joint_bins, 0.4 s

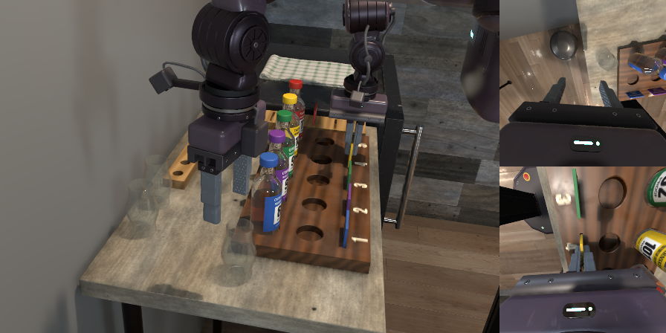R joints 98 33 -116 131 -69 -9 94, 309 -108 922, 0 0 -100, 100 0 0, 4. L joints 126 60 -127 100 -82 16 110, 473 353 1056, 0 0 -100, -27 -96 0, 66. Torso joints 780. Base. Camera 351 894 1414, 15 -86 -49, -98 -19 4

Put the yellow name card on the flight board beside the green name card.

126 127 127 126 129 126 127 1 128 128 128 128 128 128 128 152 128 128 128 128
